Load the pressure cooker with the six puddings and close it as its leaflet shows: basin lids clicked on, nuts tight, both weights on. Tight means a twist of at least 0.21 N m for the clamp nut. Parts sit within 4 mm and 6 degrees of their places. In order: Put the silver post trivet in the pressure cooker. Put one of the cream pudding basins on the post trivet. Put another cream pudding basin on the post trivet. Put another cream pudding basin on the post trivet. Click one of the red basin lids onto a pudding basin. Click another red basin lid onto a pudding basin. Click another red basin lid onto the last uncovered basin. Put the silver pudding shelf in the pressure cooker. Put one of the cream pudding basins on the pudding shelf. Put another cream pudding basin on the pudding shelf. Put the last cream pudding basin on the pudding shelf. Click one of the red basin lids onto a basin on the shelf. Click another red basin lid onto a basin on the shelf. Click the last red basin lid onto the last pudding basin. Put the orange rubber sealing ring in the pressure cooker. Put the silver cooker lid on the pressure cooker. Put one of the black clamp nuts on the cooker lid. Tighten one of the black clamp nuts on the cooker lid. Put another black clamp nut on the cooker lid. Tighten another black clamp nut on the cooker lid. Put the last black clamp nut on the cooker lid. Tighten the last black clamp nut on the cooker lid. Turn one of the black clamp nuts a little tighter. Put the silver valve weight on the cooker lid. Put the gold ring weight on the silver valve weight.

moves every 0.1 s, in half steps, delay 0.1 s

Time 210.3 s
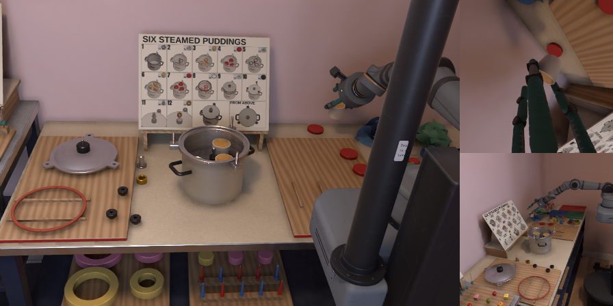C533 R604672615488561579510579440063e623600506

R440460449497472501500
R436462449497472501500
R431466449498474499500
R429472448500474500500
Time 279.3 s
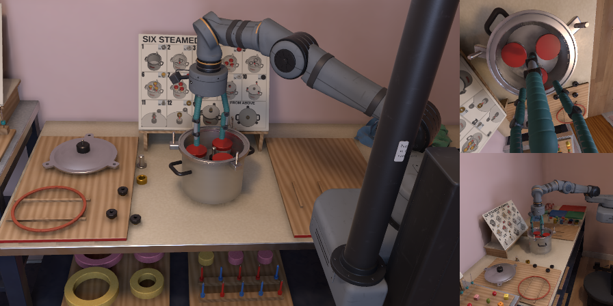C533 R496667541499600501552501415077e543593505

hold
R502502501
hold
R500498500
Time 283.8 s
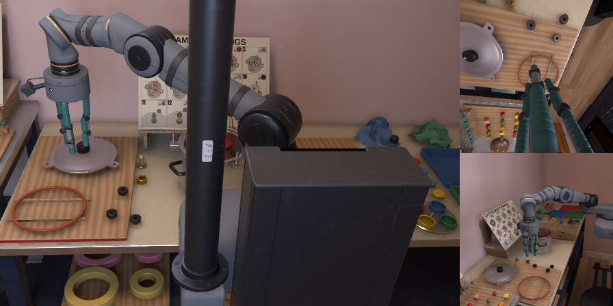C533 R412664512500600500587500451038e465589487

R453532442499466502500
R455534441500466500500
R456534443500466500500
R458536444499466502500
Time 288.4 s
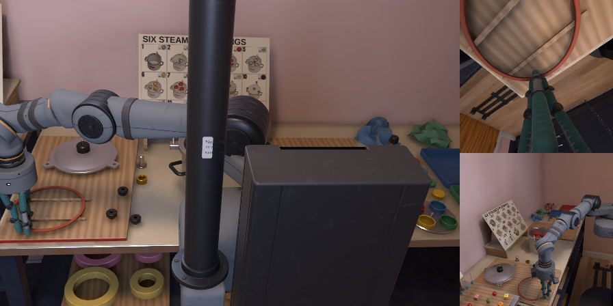C533 R386705480500600500599500516013e442617467

R502476501
R502476501
R500476500
R500480500
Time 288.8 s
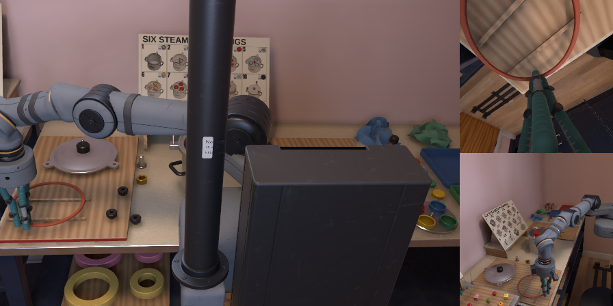C533 R386700480499600500599501516013e443614467

hold
hold
R500500500
hold
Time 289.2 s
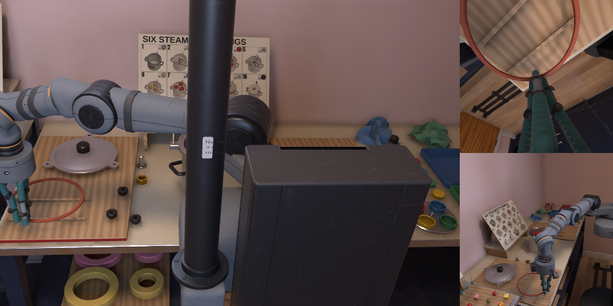C533 R386698480500600500599500516013e443612467

R500496500
R504482500
R510464503
R513446504
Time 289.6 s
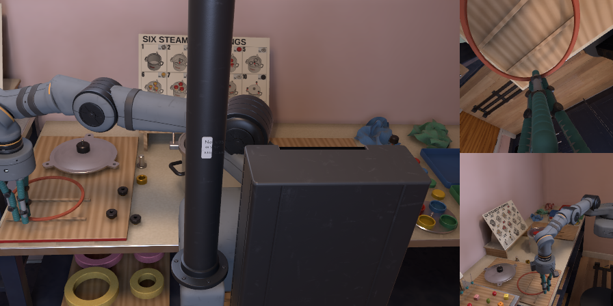C533 R387695480500600500599500516013e443611468

R516434503
R520428505e522454506
R527426509
R538432514
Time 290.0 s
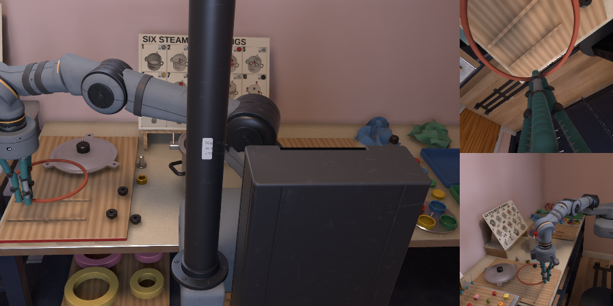C533 R391680481499600500599501516013e448601469

R547438518
R556450522
R563458526
R568464528
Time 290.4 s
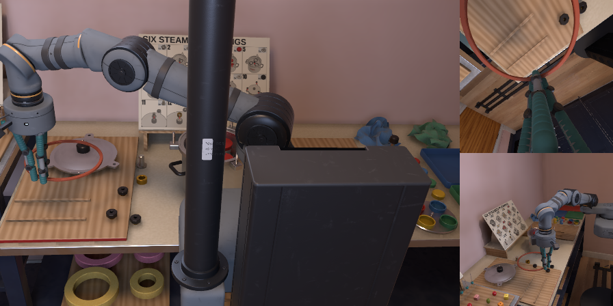C533 R402668485499600500599501516013e458590472

R570466529
R568468528
R568470528e557472516
R568472528
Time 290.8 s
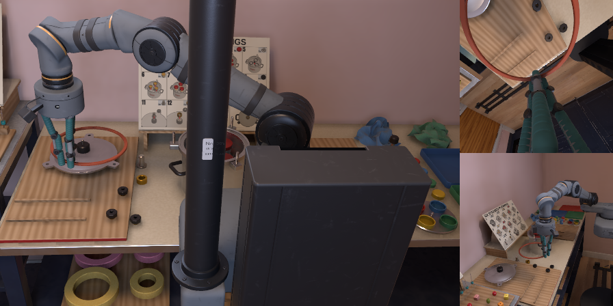C533 R417660491499600500599501516013e472581475

R569476527
R570480525
R572484526499502497500
R574490527
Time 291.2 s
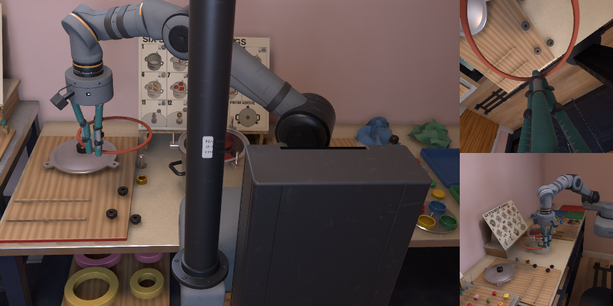C533 R432655497499600500599501516013e486574477

R573494528498504499500
R575498529498504499500
R577500530498504499500
R575502529498504499500e557490505
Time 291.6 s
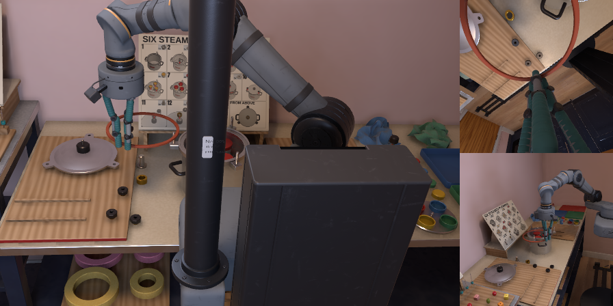C533 R449654503499600499599501513013e500569479

R575500529498504499500
R574502531498504499500
R571502532498504499500
R573502533498504499500
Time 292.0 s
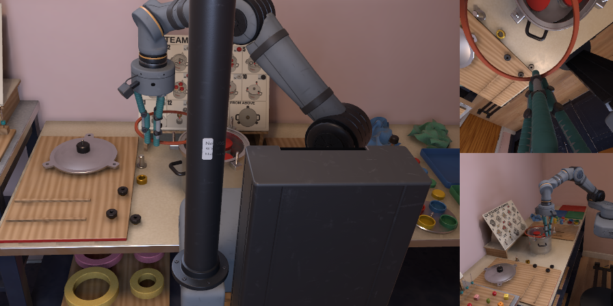C533 R466654510499600498599502511013e513566480

R575500534500504500500
R576500532500504500500
R575502529498506499500
R568512526
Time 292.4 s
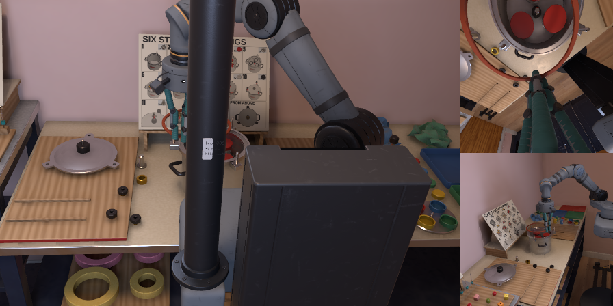C533 R482655517498600497600502507013e524563481

R555524520498502499500
R531534508500502500500
R510542503e501522503
R502538501
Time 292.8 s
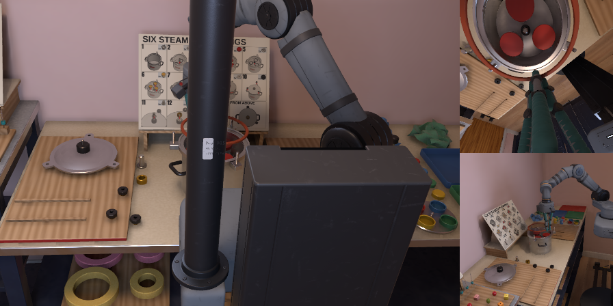C533 R492661520498600496600502505013e531563483

R499526502
R501514503
hold
hold
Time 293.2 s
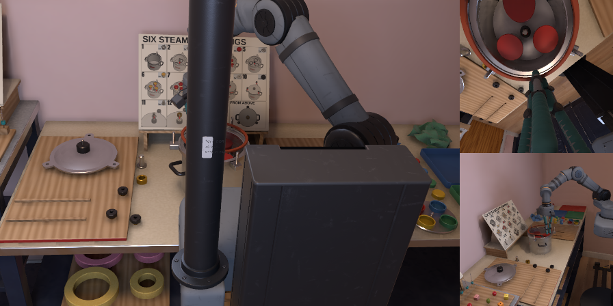C533 R492666520498600496600502505013e530567483

hold
R499504497
R497510496
R497510496
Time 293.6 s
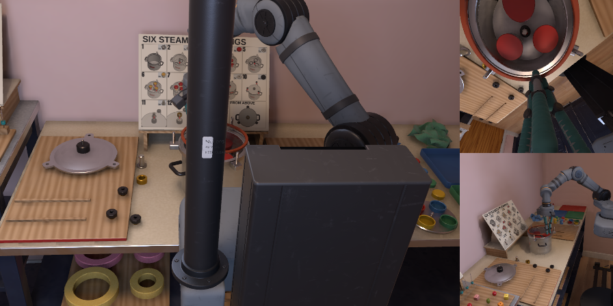C533 R492666520498600496600502505013e530567483

R499508497
R499506497
R500502500
hold
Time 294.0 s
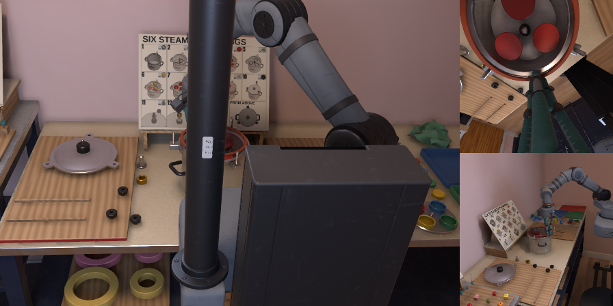C533 R492668519498600496600502505013e529568483

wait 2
R499502502
R501504503
hold
R502504501
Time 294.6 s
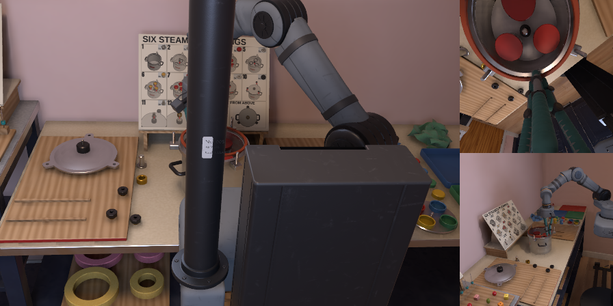C533 R492669520498600496600502505013e529568484

hold
R500504500
R500504500
R500504500
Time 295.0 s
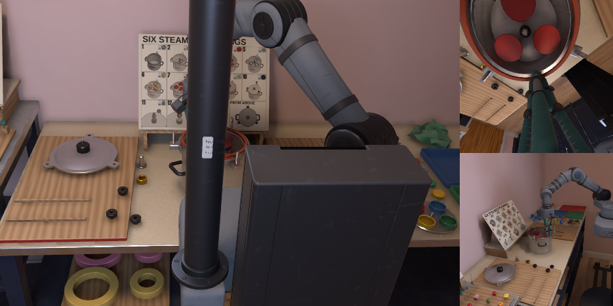C533 R492669520498600496600502505013e529569484

R498504499
R498504499
R498504499
R500504500
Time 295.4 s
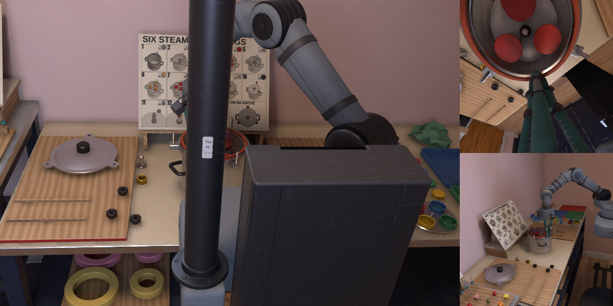C533 R492670520498600497600502505013e529569484

R500504500
R500504500
R500504500
hold
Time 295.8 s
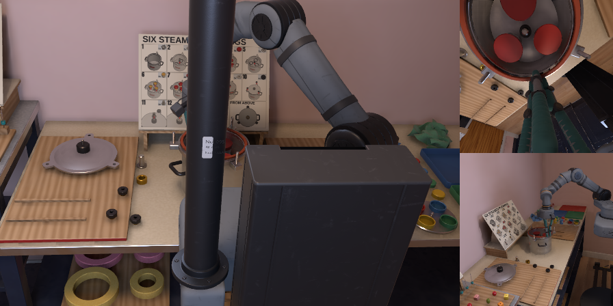C533 R492671520498600497600502505013e529569484

hold
hold
R500500500500500500515
R500500500500500500513
hold
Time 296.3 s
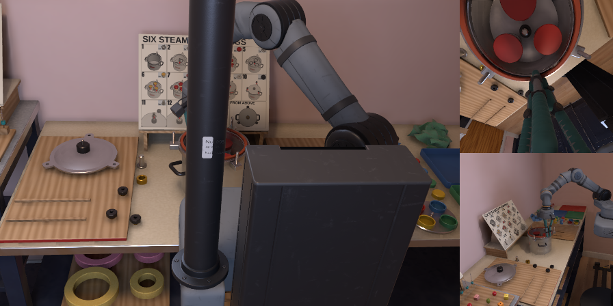C533 R492671520498600497600502505015e529570484

hold
hold
hold
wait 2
R500484500
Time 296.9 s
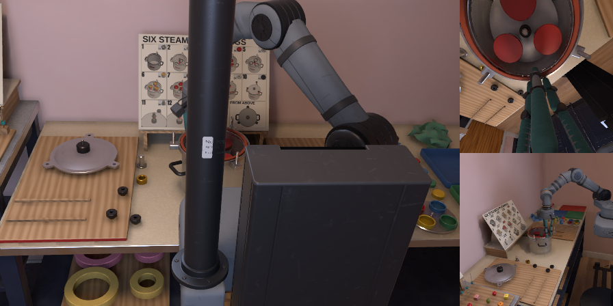C533 R492671520498600497600502505026e529570484

R500470500503500499500
R500460500
R501454498504500497500
R502454501
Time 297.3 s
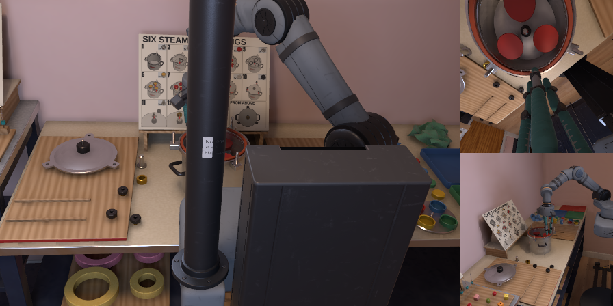C533 R492664520498600498600502505026e530566483

R500460500503500499500
R498476499501500498500
hold
hold
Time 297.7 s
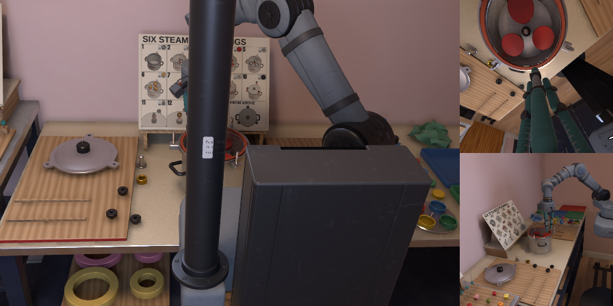C533 R492657519500600500600500505026e531562480

R502500501
hold
B500506500
B500517500
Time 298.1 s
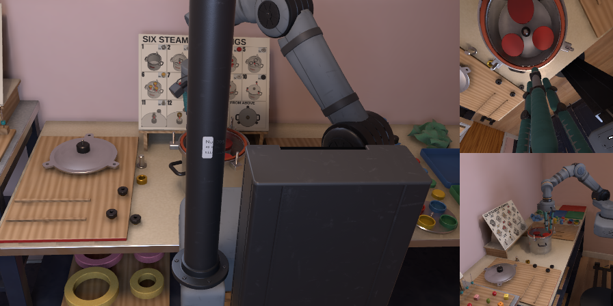C533 R492657520500600500600500505026e531562480

R496502500 B501530500
B501541500
B500550500
B500557500
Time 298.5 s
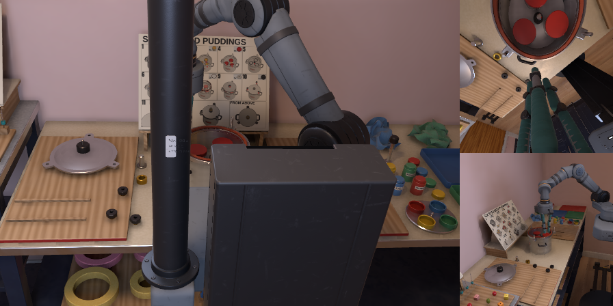C533 R477657519500600500600500505026e519562480

B500561500
B500562500
B501561500
B501559500
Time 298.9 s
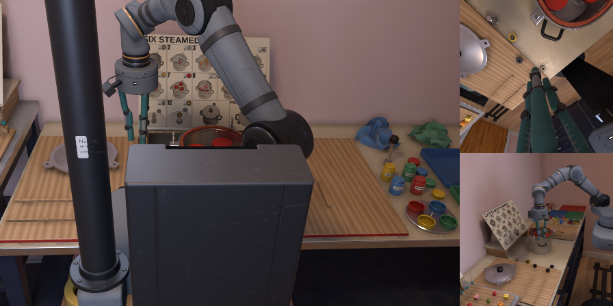C533 R450657516500600500600500505026e492562477

B500553500
B500545500
B500535500
B500524500
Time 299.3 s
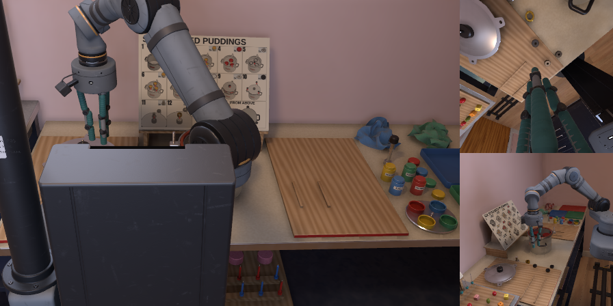C533 R427657514500600500600500505026e468562476

B500512500
hold
hold
hold
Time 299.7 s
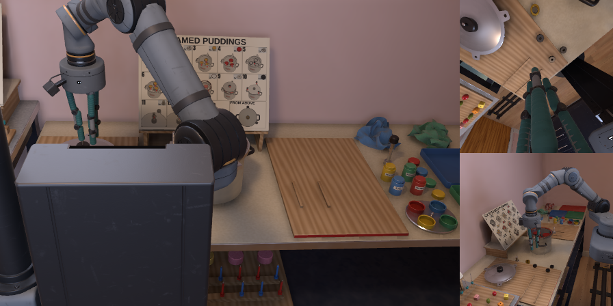C533 R423657514500600500600500505026e462562475

hold
hold
hold
hold
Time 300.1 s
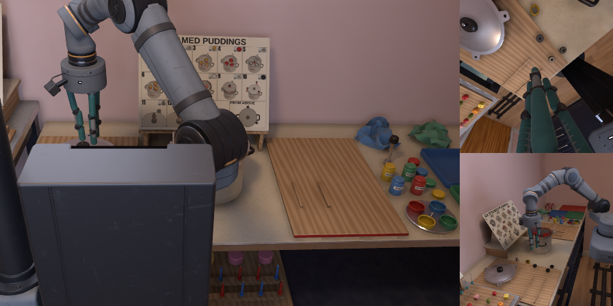C533 R423657514500600500600500505026e462562475

R492504516500492500532
R483508536500484500500
R475512557500478500500
R472514568500472500500
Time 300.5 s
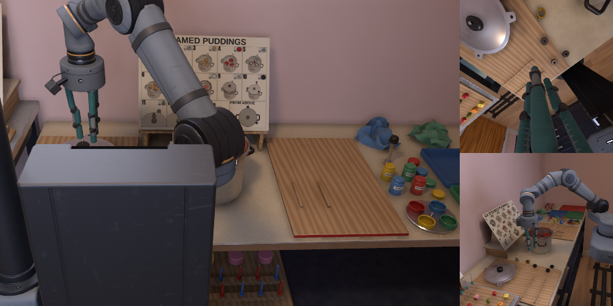C533 R421658519500600499599500513036e460564478

R469516574500468500500
R468520576502466501500
R467522577504468502500
R467526577504470502500
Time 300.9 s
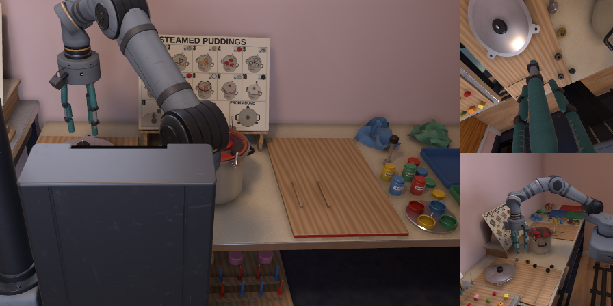C533 R414662536500600499593500537058e452571491

R468532576502472501500
R470538577502472501500
R471540575504474500500
R470538572504476500500
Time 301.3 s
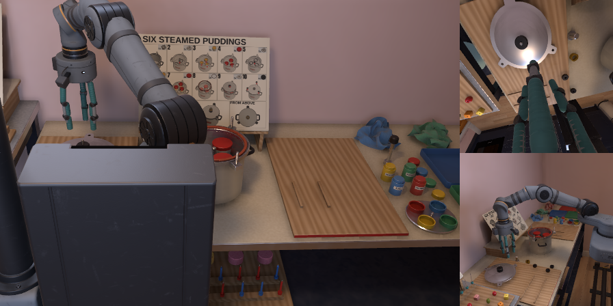C533 R408670553500600498583501556058e442582505

R471536566504476502500
R474538559504478502500
R485540540503486499500
R494542522503494499500
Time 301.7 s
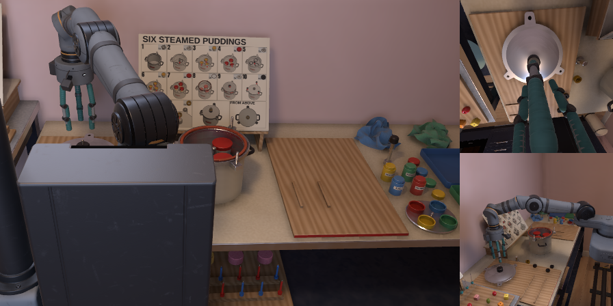C533 R402678566500600499572501569058e432596514

R497536512
R499526506
R498514504
hold
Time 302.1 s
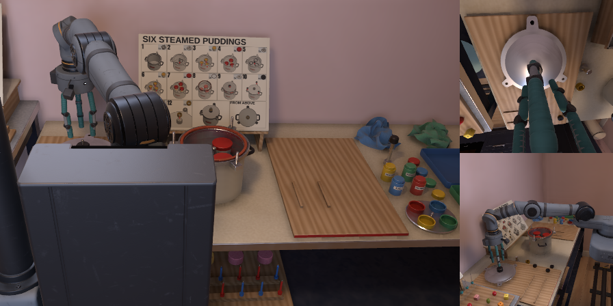C533 R402685567500600499571500570058e429603516

hold
hold
hold
hold
R501512498
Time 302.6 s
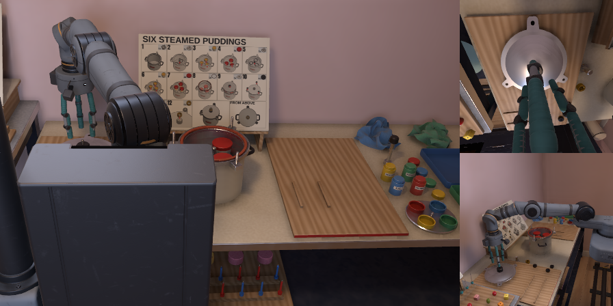C533 R402685568500600500571500570058e429603516

R504526497500500500492
R504534497e507522499
R502534496
R501534498
